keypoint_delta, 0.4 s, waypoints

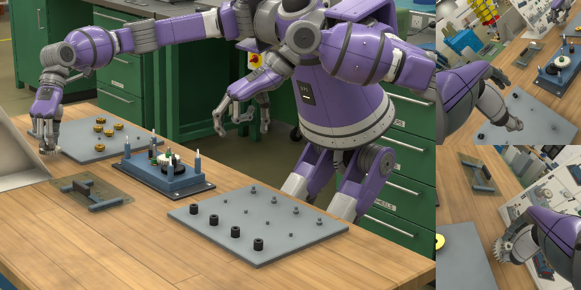R -407 618 1692, -1 100 -2, -19 -2 -98, 19, tips 15 30 124, 24 62 125, 6 65 125, -10 43 56. L 56 480 1413, -5 100 6, 97 3 26, 75, tips 15 -1 125, 24 -91 126, 6 -92 125, -10 -41 66. Base. Camera 662, 0 34 94, 100 -1 0

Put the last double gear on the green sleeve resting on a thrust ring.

R519458507497500487502500515t500508498i499497499m500494498r500500500 L462455524446497545469479538t500492500i500504500m500505500r500500499 B500500500
